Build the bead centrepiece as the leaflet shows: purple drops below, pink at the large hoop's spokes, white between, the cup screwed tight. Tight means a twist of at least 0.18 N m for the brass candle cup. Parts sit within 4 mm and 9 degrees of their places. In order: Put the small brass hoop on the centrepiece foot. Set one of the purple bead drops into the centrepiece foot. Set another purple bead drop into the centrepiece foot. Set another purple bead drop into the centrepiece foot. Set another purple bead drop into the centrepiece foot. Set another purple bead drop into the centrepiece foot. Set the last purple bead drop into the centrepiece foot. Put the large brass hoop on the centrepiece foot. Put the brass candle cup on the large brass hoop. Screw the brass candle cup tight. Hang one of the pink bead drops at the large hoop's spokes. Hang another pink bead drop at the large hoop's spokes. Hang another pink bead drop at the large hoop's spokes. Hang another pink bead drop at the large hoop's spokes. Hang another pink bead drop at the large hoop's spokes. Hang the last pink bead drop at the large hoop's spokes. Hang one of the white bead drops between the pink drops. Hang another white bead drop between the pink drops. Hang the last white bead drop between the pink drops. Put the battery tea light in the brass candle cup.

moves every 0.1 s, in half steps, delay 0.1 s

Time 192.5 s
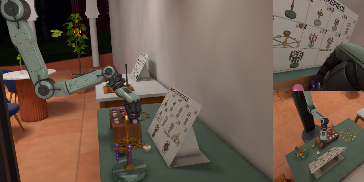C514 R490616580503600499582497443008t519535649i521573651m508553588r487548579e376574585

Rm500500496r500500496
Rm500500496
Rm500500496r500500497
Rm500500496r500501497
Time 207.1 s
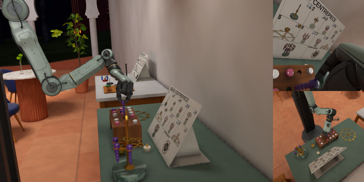C514 R477593587485595474582497443008t519537648i521576649m508553581r487550573e382572592

R514446435500506502500t500504499m500500499r500500499
R517458426498506500500t500506499i501494499m500500498r500501498
R518466422498506500500m500500497r500501497
R519472418498506500500i501494498
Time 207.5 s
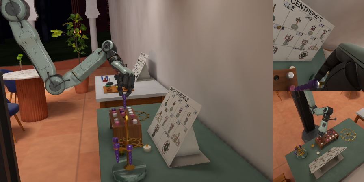C514 R480582572484595474580498440007t519537648i521575650m508553580r487551571e388570589

R521476418500506500500t501506499
R519486418500506500500
R517494416498506498500
R516496419498506498500
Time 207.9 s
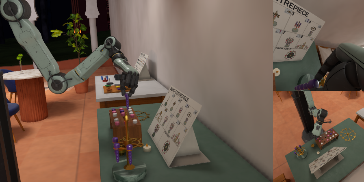C514 R485578554482595476577498436007t519537649i521574650m508553578r487551570e395567584

R516494421498508498500
R518498418500508500500
R521502416500506500500
R521502416498506498500
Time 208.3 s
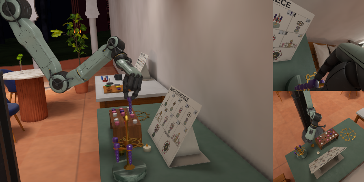C514 R489577535480595477573499432007t519537649i521574650m508553578r487551570e400565577

R519500416498506498500
R517502416498506498500
R520506420500506498500
R519522428
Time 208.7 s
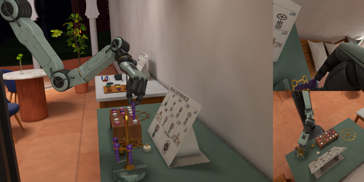C514 R493578516479595477570498429007t519537649i521574650m508553578r487551570e405561569

R515538441498502498500
R509550466
R503554491
R498544502
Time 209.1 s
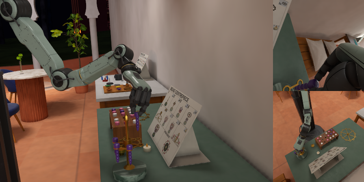C514 R496587505479595478569498427007t519537649i521574650m508553578r487551570e407559564

R499528504
R500514502t501505499i501495499
Rt500504499i500497499m500500501r500500501
Rm500500502r500499502
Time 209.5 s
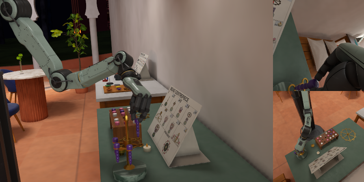C514 R496592505480595477569497428007t519537649i521574650m508553578r487551570e405560565

Rm500500503
Rr500499502
R501502504
R501506504
R501514504
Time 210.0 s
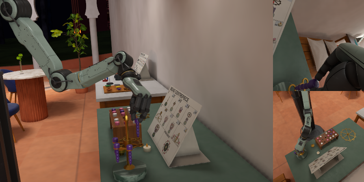C514 R496592506480595477569497428007t519537649i521575650m509553581r487550572e405561565

R500522502
R500528502
R500532502
R500534500
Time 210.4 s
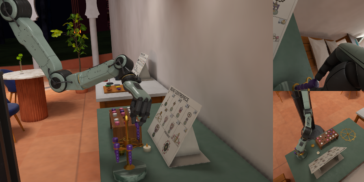C514 R496597506479595477569497428007t519537649i521575650m509553581r487550572e404561565

R500534498
R500536498
R498534500
R498530500
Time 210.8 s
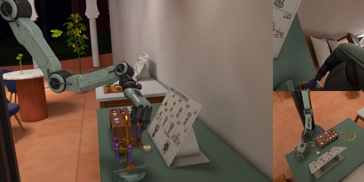C514 R496605506479595477569497428007t519537649i521575650m509553581r487550572e403562566

R500524500
R500516500
R498508502
R498504502
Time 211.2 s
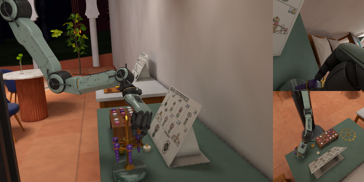C514 R496611506479595477569497428007t519537649i521575650m509553581r487550572e402562566

hold
hold
Rt500502500i500498500
Rt500499500i500499500
